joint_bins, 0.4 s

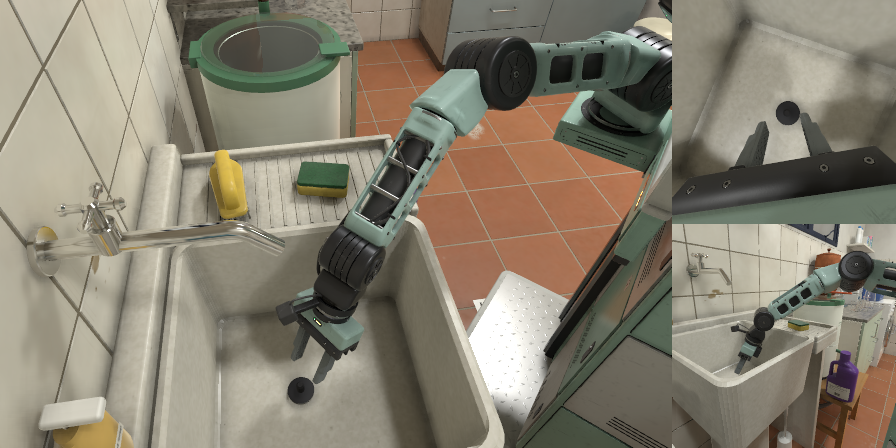R joints -59 72 27 58 -37 30 10, 456 600 87, 7 43 -90, 98 -17 0, 45. Torso joints 606. Camera 213 849 810, 40 -54 -74, -81 -59 -1

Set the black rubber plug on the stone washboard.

127 130 128 126 128 128 128 104 128
